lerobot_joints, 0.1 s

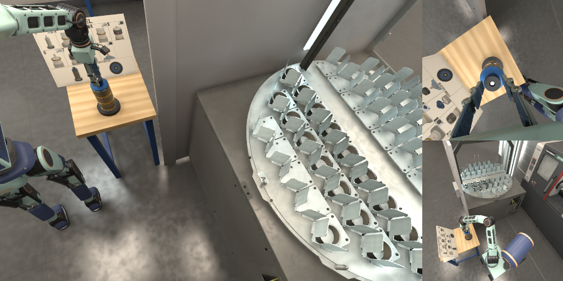R joints 118 45 58 100 -42 60 -113, 136 -487 226, 1 1 -100, -92 39 -1, 50. Torso joints 440. Base. Camera -672 -470 1032, 34 -34 -88, -50 -85 14
{"j1.pos": 118.5, "j2.pos": 44.8, "j3.pos": 57.6, "j4.pos": 99.8, "j5.pos": -42.1, "j6.pos": 60.5, "j7.pos": -112.9, "grip.pos": 36, "t1.pos": 440.0, "forward.pos": 0.0, "left.pos": 0.0, "turn_left.pos": 0.0}

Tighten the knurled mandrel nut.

{"j1.pos": 120.8, "j2.pos": 48.0, "j3.pos": 62.1, "j4.pos": 99.4, "j5.pos": -46.0, "j6.pos": 63.4, "j7.pos": -136.4, "grip.pos": 36, "t1.pos": 440.0, "forward.pos": -0.1, "left.pos": -0.1, "turn_left.pos": 0.0}
